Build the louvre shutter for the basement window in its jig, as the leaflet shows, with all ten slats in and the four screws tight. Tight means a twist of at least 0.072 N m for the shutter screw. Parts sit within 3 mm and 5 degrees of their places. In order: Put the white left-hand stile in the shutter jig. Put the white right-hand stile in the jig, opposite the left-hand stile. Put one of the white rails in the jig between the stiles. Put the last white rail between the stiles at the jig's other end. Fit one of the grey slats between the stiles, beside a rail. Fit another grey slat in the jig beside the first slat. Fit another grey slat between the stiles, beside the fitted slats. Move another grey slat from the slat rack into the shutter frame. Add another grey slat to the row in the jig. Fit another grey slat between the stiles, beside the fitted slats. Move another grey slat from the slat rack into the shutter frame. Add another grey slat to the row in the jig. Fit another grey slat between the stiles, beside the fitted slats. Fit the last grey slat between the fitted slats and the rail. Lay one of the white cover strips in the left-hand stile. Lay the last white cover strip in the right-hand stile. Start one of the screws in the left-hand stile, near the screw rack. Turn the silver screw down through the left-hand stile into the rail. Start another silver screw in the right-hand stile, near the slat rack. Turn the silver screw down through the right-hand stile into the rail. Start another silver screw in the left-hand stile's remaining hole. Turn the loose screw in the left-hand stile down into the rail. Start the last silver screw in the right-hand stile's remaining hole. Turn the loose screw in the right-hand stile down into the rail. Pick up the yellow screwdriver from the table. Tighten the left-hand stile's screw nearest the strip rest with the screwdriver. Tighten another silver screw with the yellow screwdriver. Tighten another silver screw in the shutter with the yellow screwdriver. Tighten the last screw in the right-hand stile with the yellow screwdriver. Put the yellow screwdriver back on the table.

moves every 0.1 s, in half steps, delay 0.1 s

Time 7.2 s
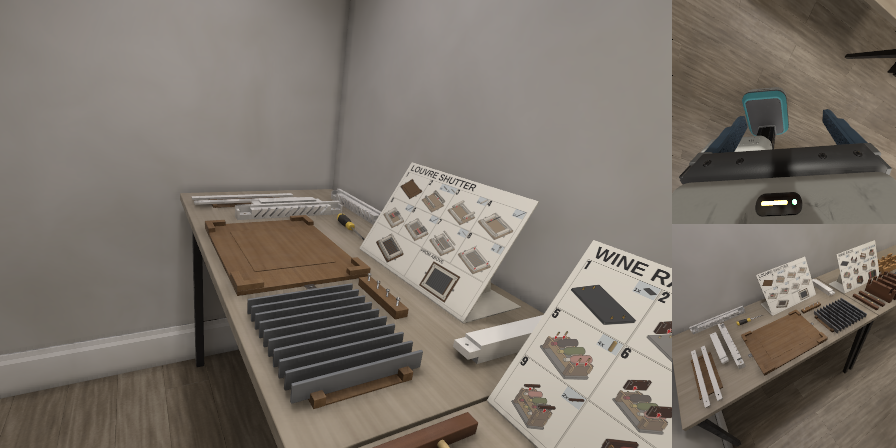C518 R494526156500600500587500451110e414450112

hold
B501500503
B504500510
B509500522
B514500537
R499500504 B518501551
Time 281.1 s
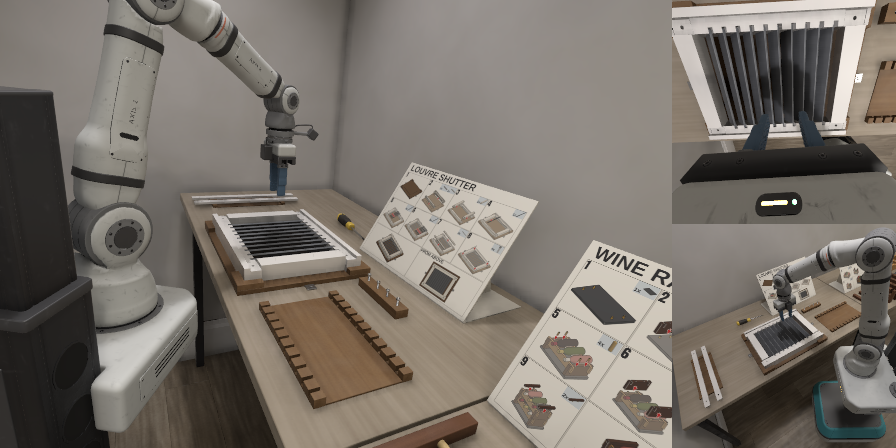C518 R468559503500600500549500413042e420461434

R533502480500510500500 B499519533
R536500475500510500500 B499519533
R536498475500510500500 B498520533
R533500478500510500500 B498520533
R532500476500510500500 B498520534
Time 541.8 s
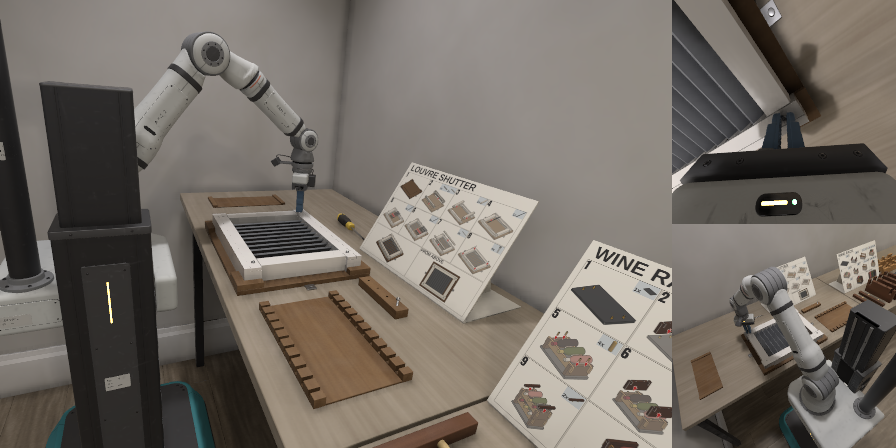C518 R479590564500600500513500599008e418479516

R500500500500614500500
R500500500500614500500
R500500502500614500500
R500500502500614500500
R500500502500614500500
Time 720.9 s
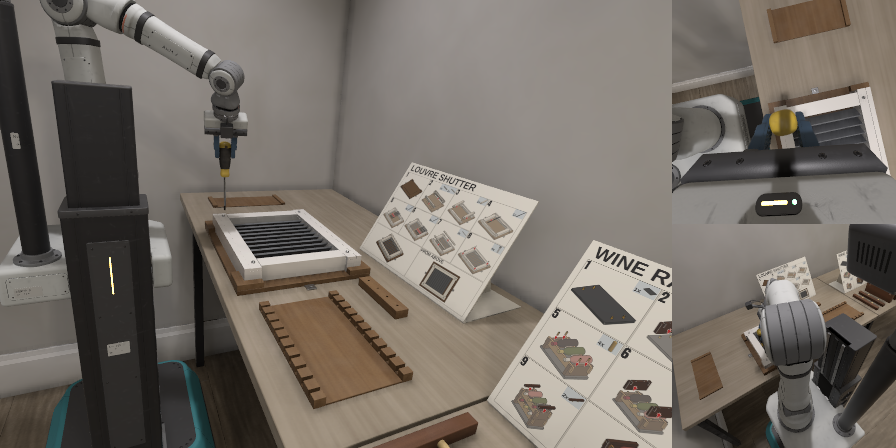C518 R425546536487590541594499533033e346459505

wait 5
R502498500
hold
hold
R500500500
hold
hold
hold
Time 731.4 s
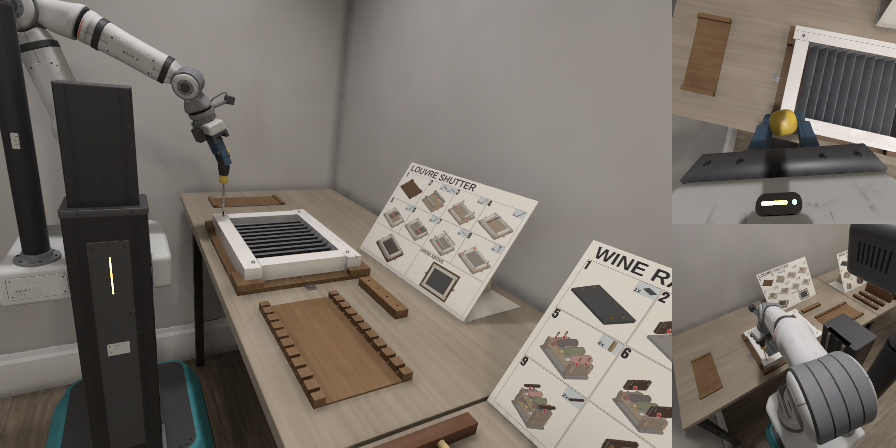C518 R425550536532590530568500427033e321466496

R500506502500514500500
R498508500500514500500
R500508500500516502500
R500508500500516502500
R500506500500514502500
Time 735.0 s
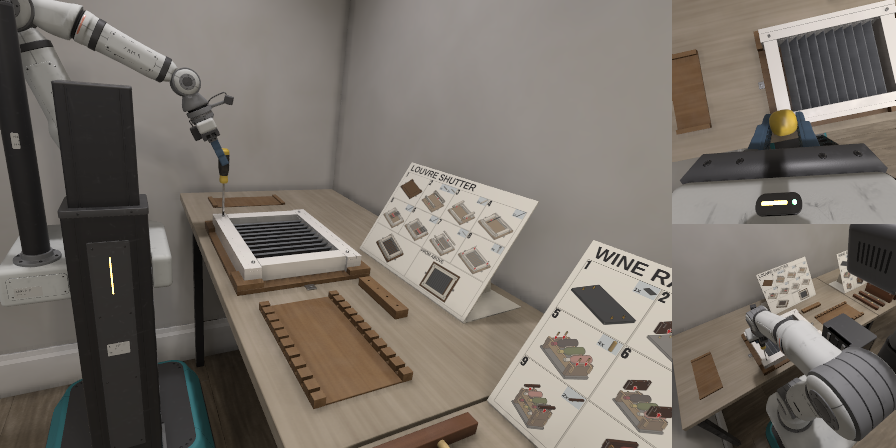C518 R425550536541590514533500406033e322467488

R500508502500514502500
R500508500500514502500
R500508500500516502500
R498506500500516502500
R498508500500516502500
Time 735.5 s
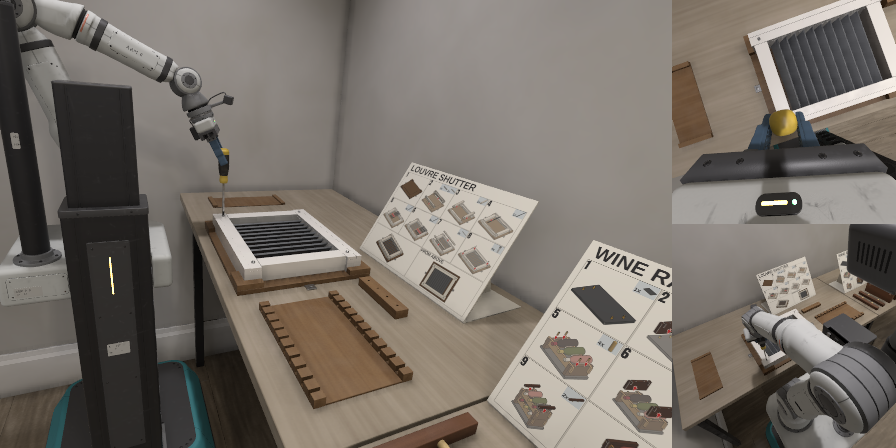C518 R425550535543590509520500402033e324466486

R498508500500516502500
R500508500500516502500
R500508500500516502500
R500506500500516502500
R498508500502514502500
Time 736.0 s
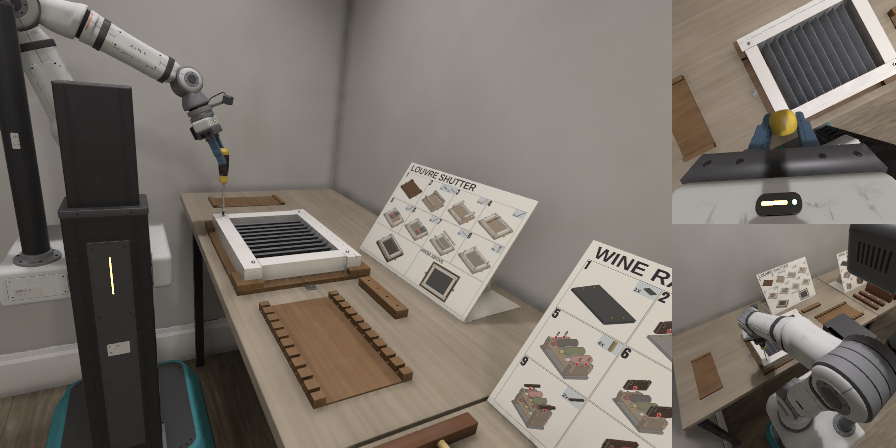C518 R424550535544590502507499400033e327466485

R498508500502514502500
R498506502500512502500
hold
hold
hold
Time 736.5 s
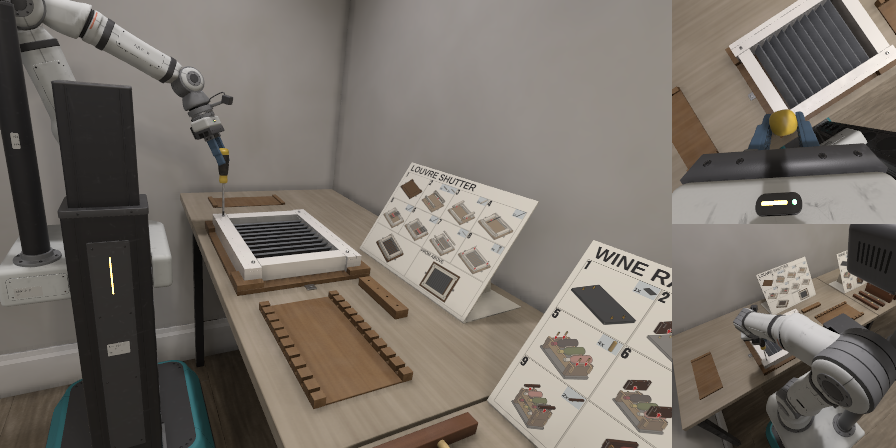C518 R424550536544590498497499400033e329465485

hold
R500506500
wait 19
R500508500
R500510500
R500512500
hold
R500512500500504502500
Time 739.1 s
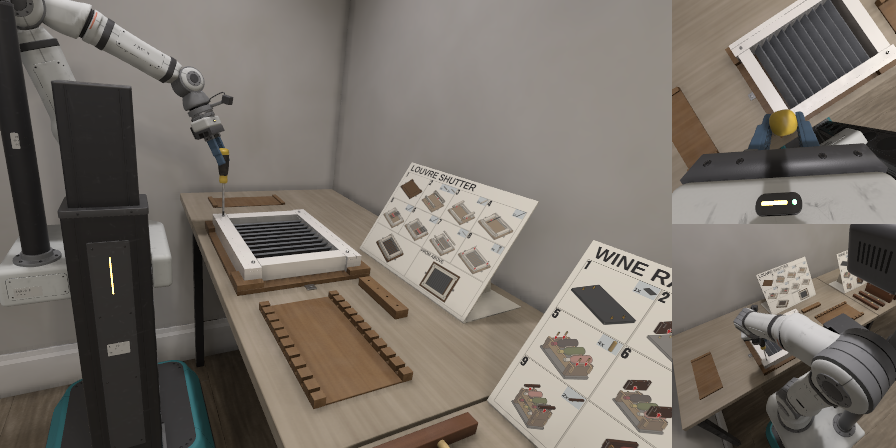C518 R424550535544590498497499400033e329465485

R500512500500508502500
R500512500500510502500
R500512500502510502500
R500512500502512502500
R500512502500512502500
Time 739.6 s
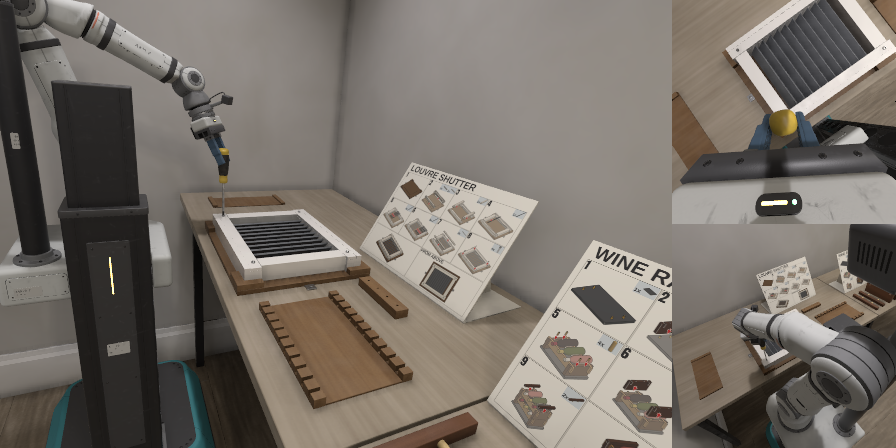C518 R424550535544590496493499400033e330465485

R500512502500510502500
R500512500500510502500
R500512500502508502500
hold
hold
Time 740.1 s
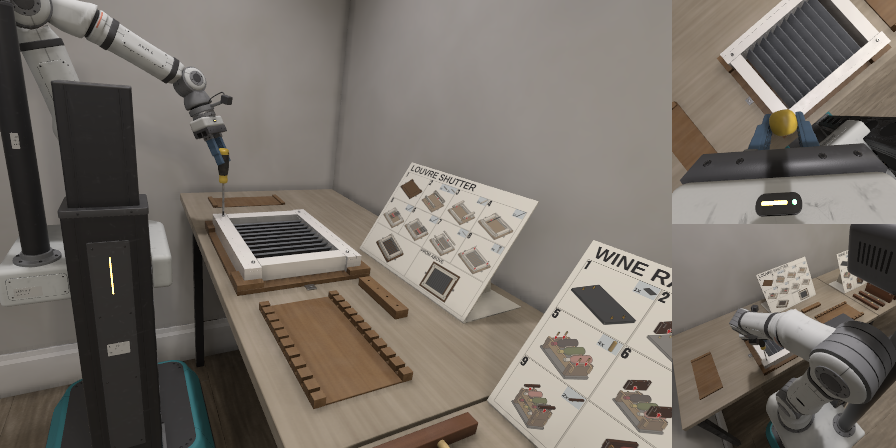C518 R424550535543590492484499401033e332464485

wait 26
R500502500
hold
R500496500
R500490500
R500484500
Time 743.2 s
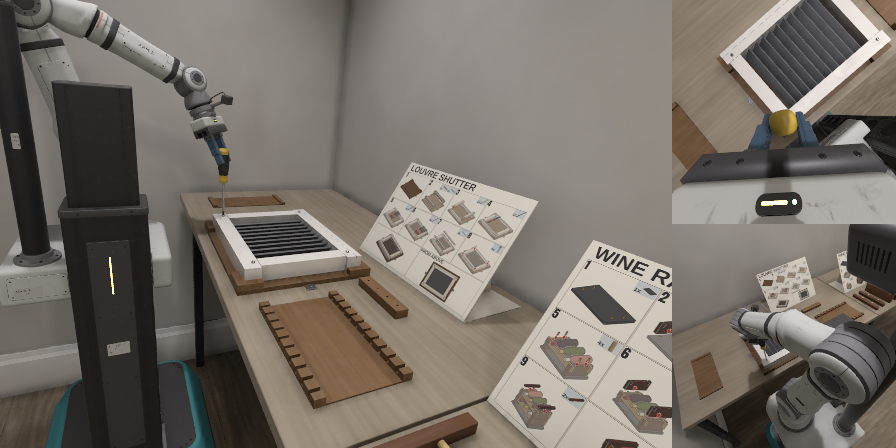C518 R424550535543590493483500401032e332464485

R498480502
R503476504500498500500
R509472506500492502500
R518468509502486500500
R522470510500480500500
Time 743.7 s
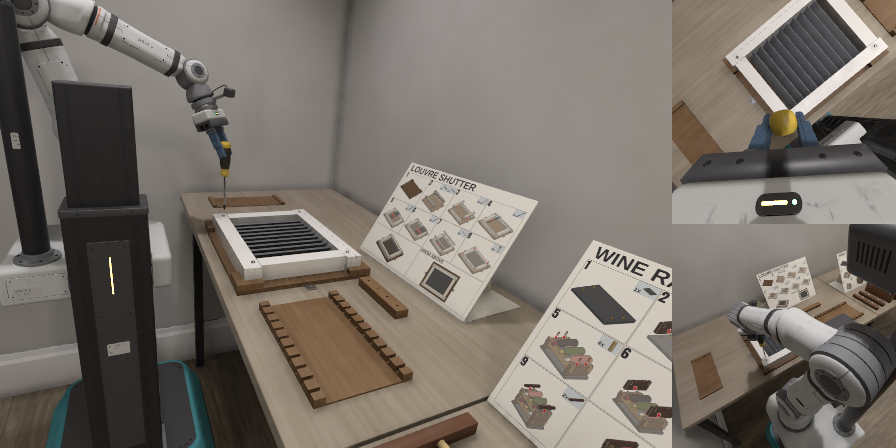C518 R426544536542591494487500401032e331464485

R528476511500474500500
R532484510500470500500
R534492510500466498500
R532496510500464498500
R533498512500464498500
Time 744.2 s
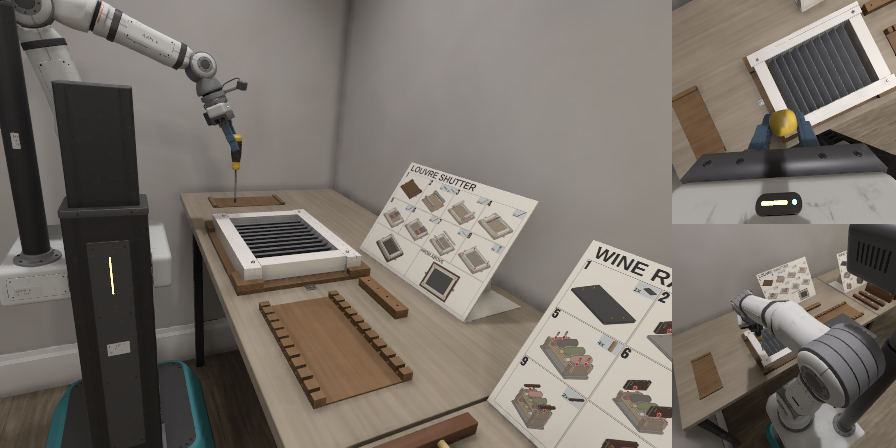C518 R434540539543590505513500401033e331463490

R535496512500464500500
R535496512500464500500
R532496510500464500500
R533496512500464498500
R533496512500464500500
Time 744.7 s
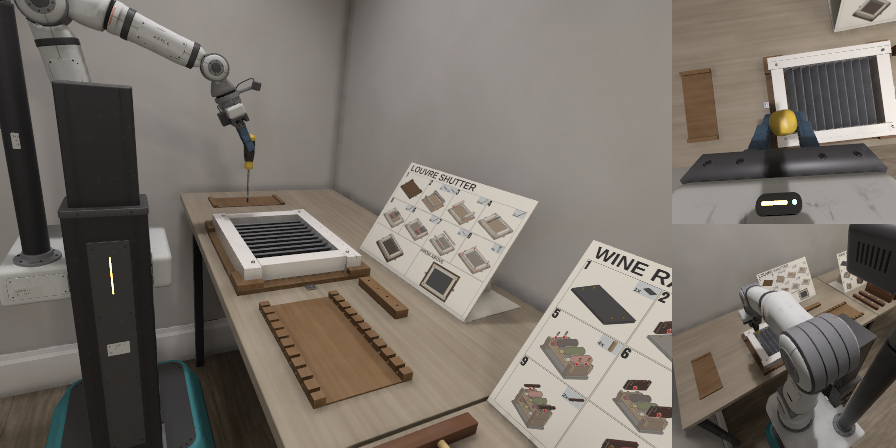C518 R443539542539590519544500410033e336461497

R533496512500466500500
R533496512500466500500
R533496512502464498500
R534496510502464498500
R532498510500464500500
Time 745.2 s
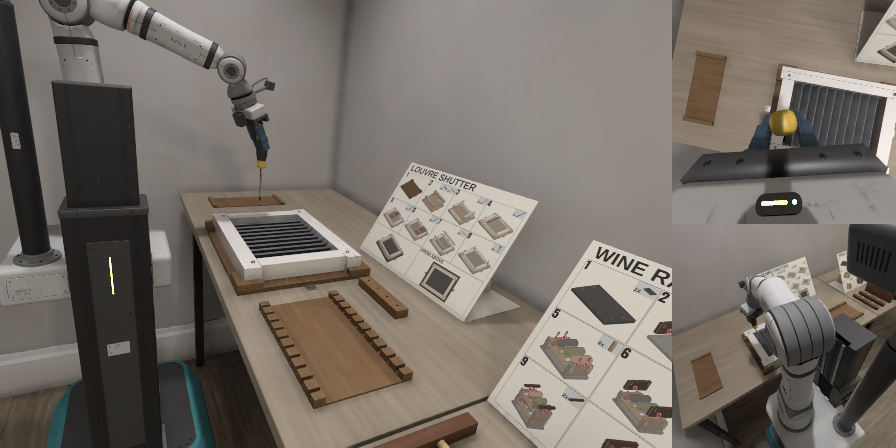C518 R451538545531590531570500428033e346459503

R532496510500464500500
R532496510500464500500
R532496510500464500500
R533496512500464500500
R533496512500466498500
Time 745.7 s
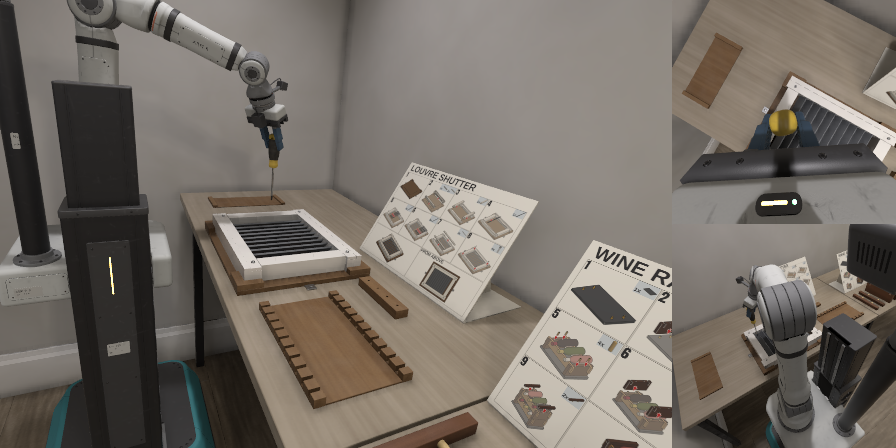C518 R459537547521590538587500451032e359459506

R533498514498466498500
R533498514496470499500
R523500512496482501500
hold
R498498500
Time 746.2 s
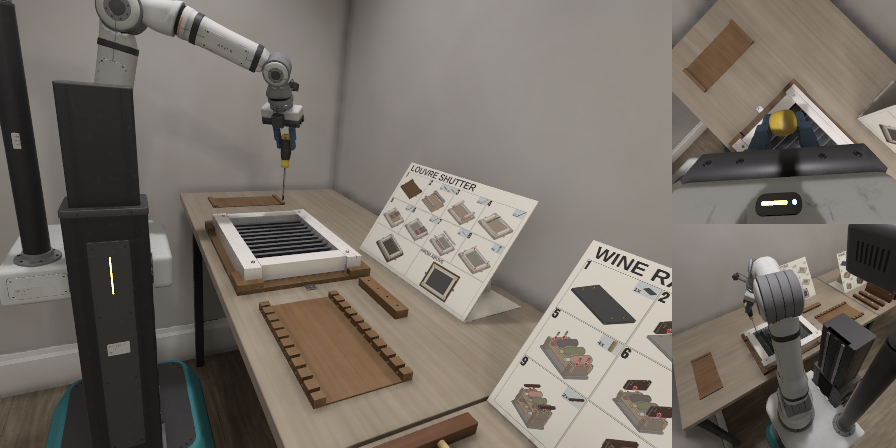C518 R467537551510591540597500476032e372460509

hold
R502500502500498500500
R516500511494488499500
R531500525487478498500
R541504535479476498500
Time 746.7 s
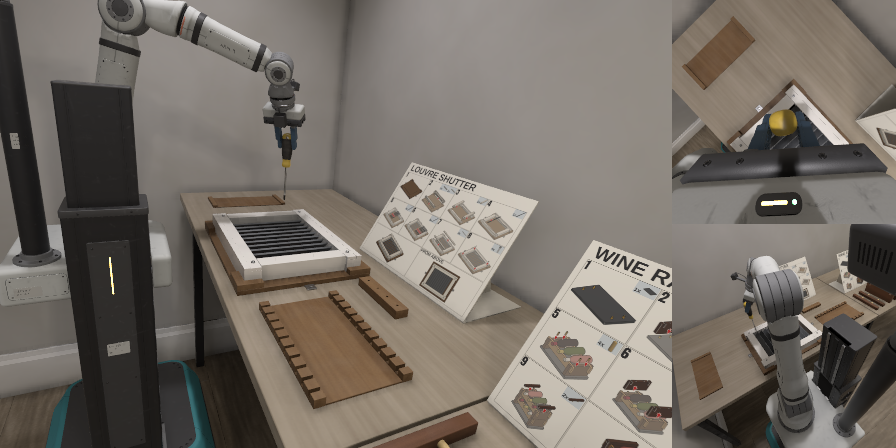C518 R469537552509592538598498482032e374460510

R540508540475478498500
R538510544473480497500
R539514546473480495500
R536516544471482495500
R536516540471482495500
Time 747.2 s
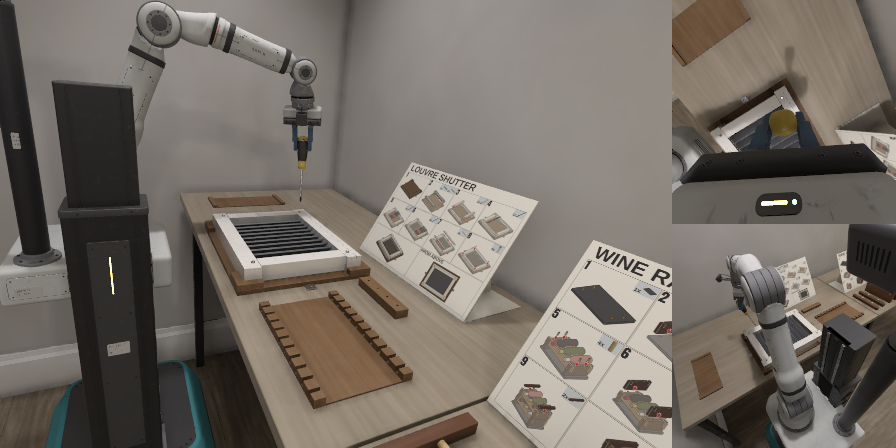C518 R480539563505598517600495502032e390465518

R536520540471482495500
R536522540471482497500
R531524539471482497500
R531526535471480495500
R530528533471480495500
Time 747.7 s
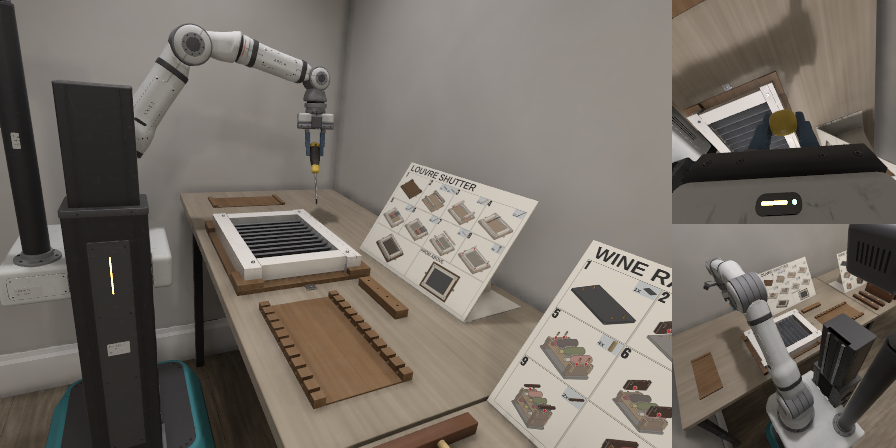C518 R488544572506600494598495518032e403473531

R530530531471482495500
R530536529469484495500
R529538525468486494500
R528542521468490492500
R530548517470492489500
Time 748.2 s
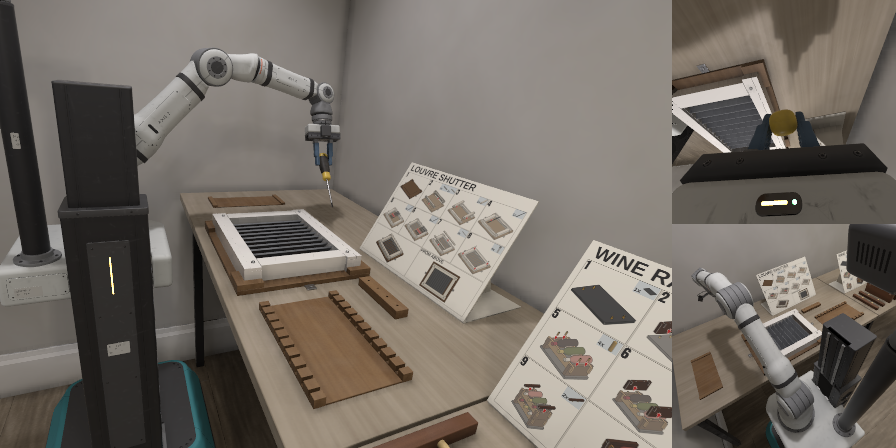C518 R496553580513594468594499534032e413485545

R531554515468494490500
R532560510467496488500
R534564508467500486500
R535564504467500486500
R537566501467500486500
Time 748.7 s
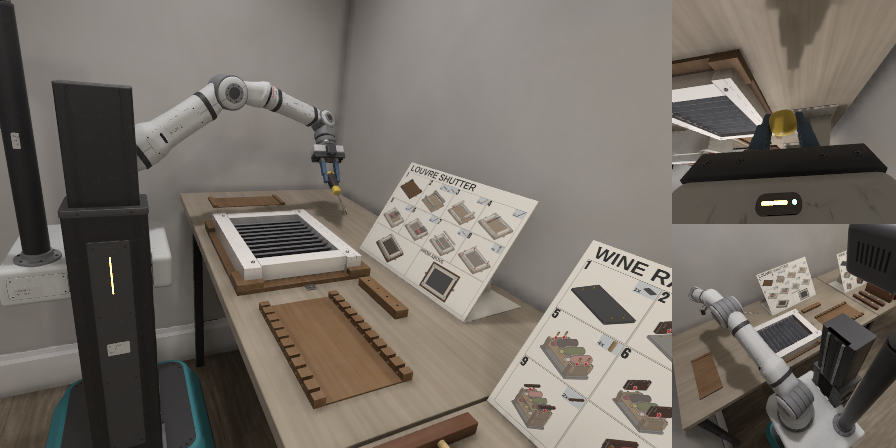C518 R505568583524577441593501538032e420501558

R538568499467500486500
R538568497469498485500
R536568496469498487500
R533566492476500488500
R529566491482500491500
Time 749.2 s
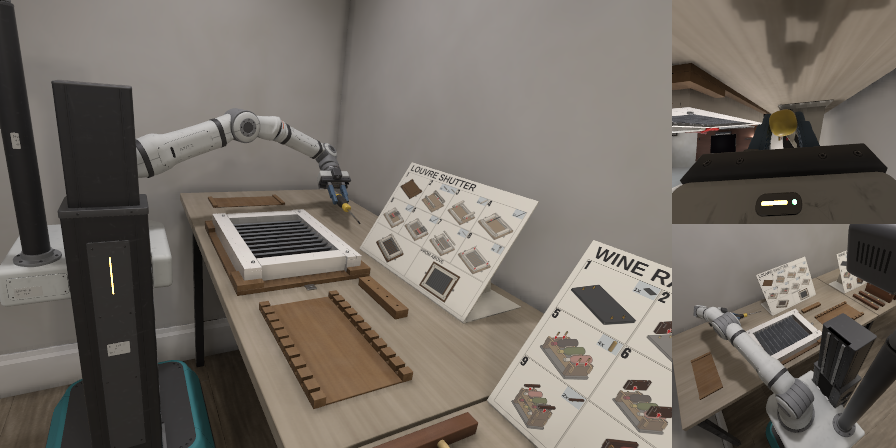C518 R514584582531557424592501538032e428525568

R519556491489500496500
R511546494
R505534495
R503526495
R502512498
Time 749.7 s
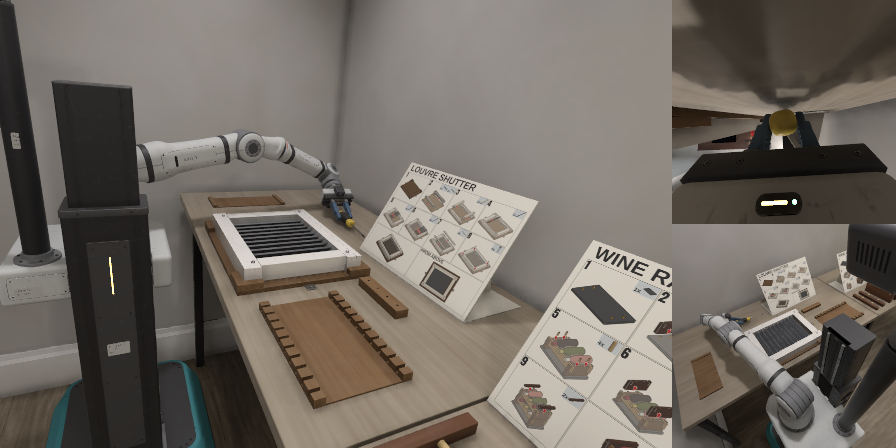C518 R519598581532549419593501538032e432541570

hold
hold
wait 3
R500500500498500498500
hold
hold
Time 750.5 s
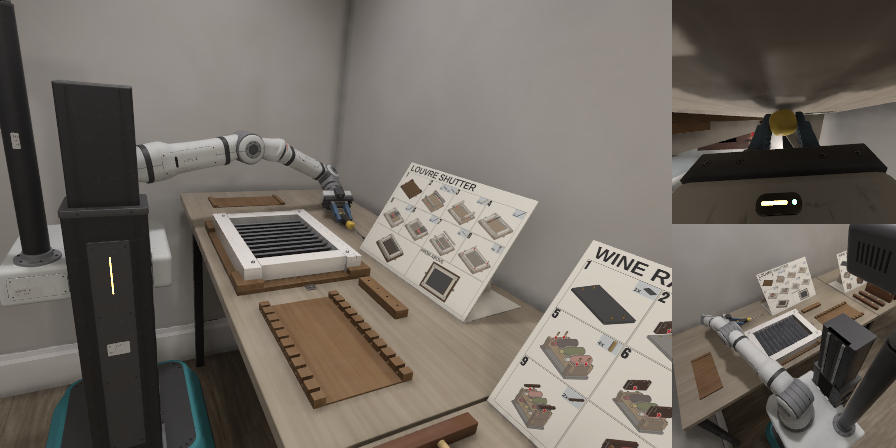C518 R519600580533548419593501538032e432542570

R500500500
R500502498
R500504500
R500504500
R500504500
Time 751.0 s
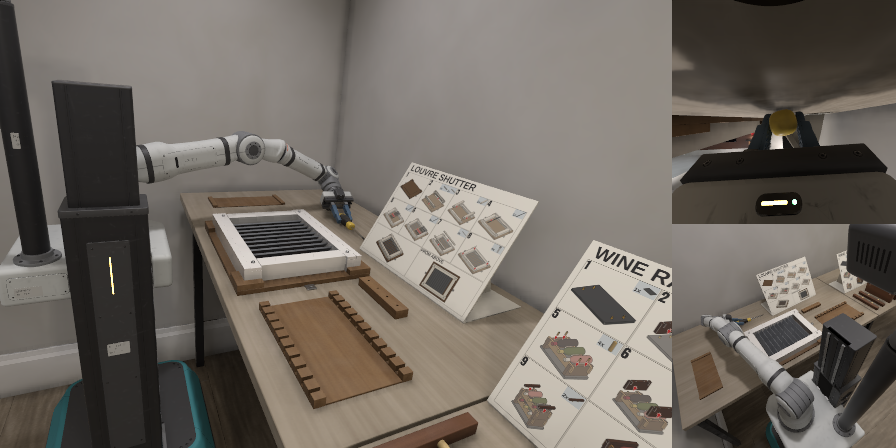C518 R519600580533548419593501538032e432543571

R500504498
hold
R500500500
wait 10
R500500498502500500514
hold
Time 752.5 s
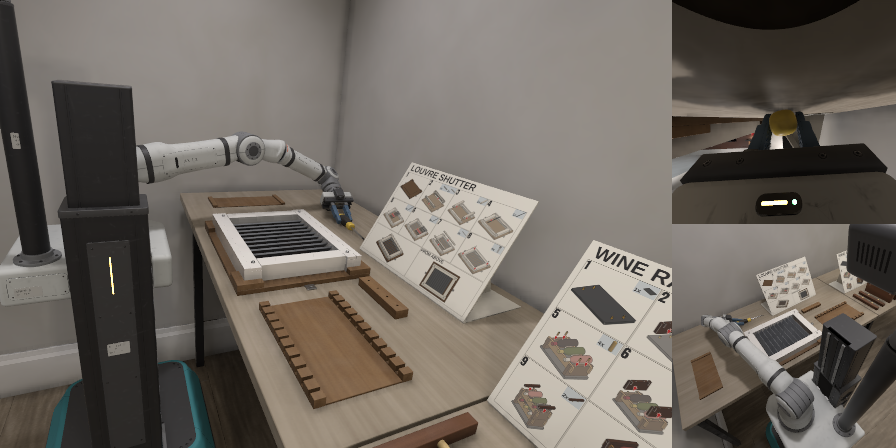C518 R519601580533548419593501538032e432543571

hold
hold
hold
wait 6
R499484504
R497468507500500500508
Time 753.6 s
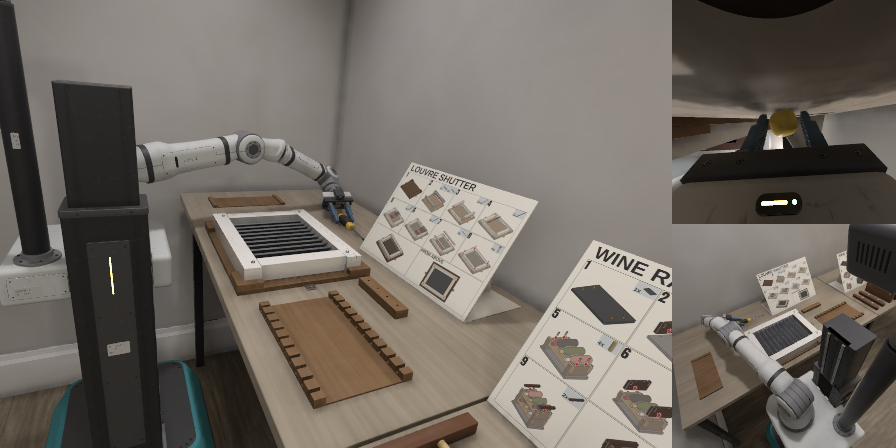C518 R519601580533548419593500538046e432542570

R495446507
R493432507498500500516
R487420506
R481416506500500500514
R476412502
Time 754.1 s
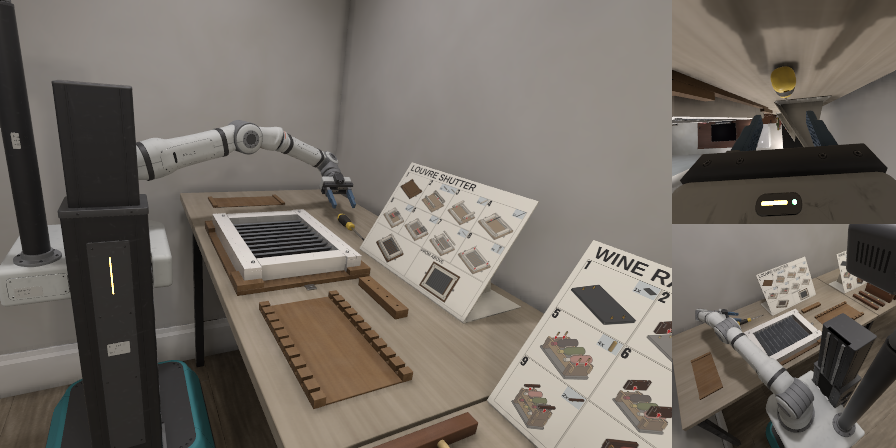C518 R517585582533548419593501538067e430534570

R476412500500500500508
R474412501
R474412501500500500508
R474412501
R473414499500500502504
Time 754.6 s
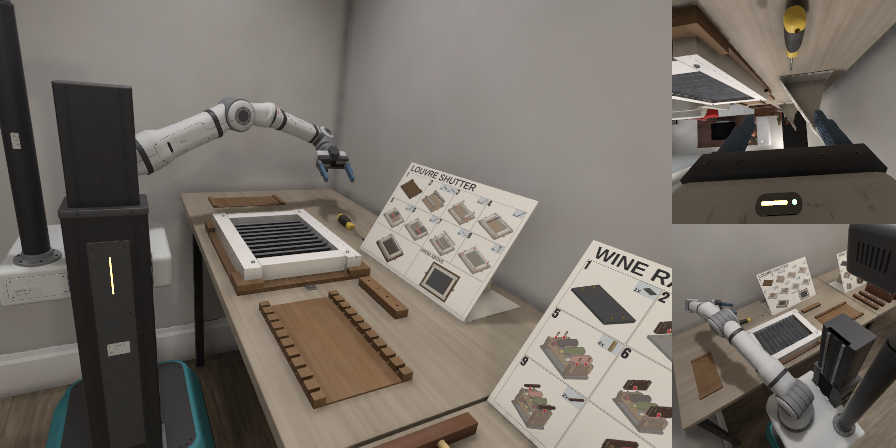C518 R510562582533548419592500538086e424517568

R475422498
R480434500
R486450501
R492464499
R496480499
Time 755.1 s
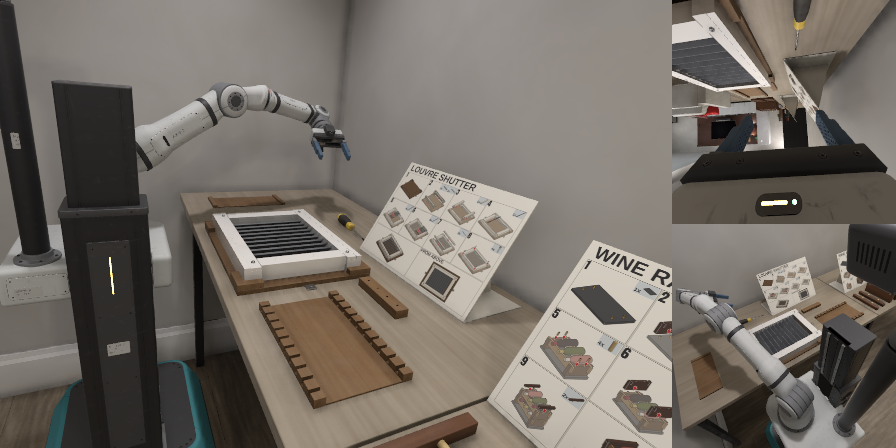C518 R505545582533549419592501539090e419507566

hold
hold
hold
hold
hold
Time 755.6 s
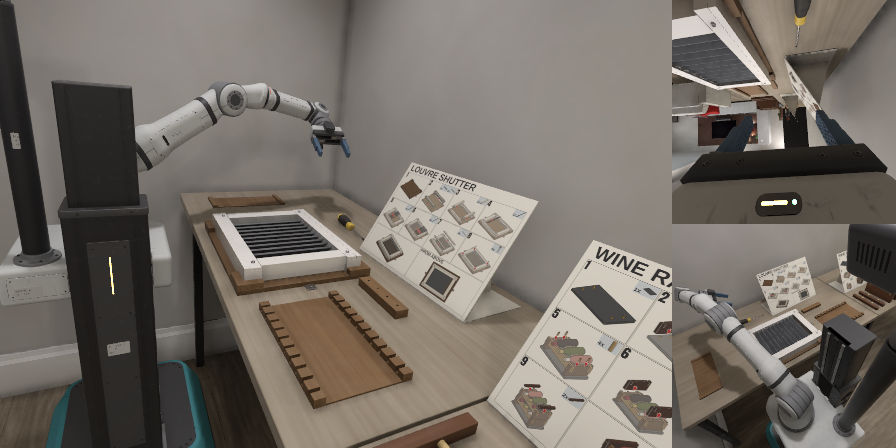C518 R505543582533549419592501538090e418506565

hold
hold
hold
hold
hold
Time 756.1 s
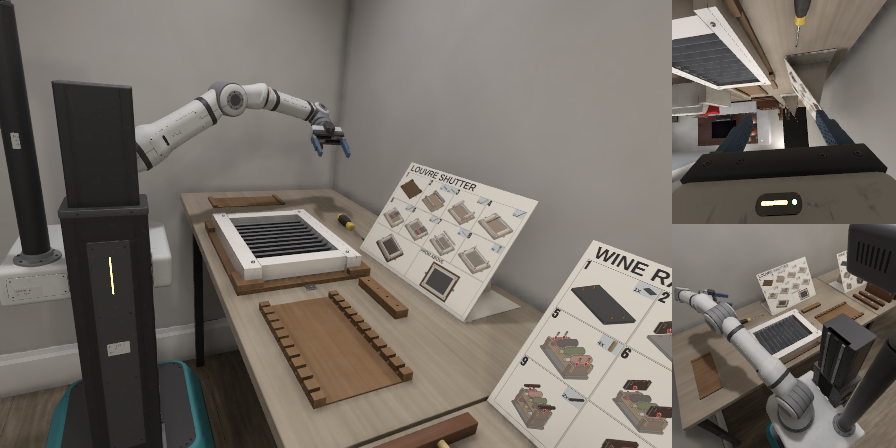C518 R505543582533549419592501538090e418506565

done
